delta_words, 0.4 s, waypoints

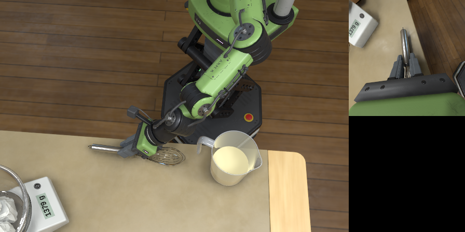R -145 972 349, -71 71 -7, 16 26 95, 19. Camera 1002, 0 91 42, 100 0 0

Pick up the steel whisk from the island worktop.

R right 1 down 2 close 19
